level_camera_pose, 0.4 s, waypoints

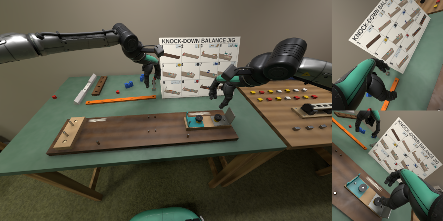R 196 292 337, 0 100 1, -26 -1 97, 38, tips 15 20 124, 23 73 126, 6 73 125, -10 40 66, -21 39 59. L -59 297 480, 0 100 0, -44 0 -90, 68, tips 15 -6 125, 24 -88 126, 7 -88 125, -10 -40 66, -22 -39 59. Base. Head -5 38. Camera 435, 1 72 70, 100 -1 0
R549573334500600501474499597038t500500500i500500500m500500500r500500500l500500500 L485574370500600500456500410068t500500500i500500500m500500500r500500500l500500500 B500500500 E500500

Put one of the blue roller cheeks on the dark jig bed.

R536573333499600500467499594037m500499500 L476578382499600500484500401072t501503500i500498500m500497500l501500499
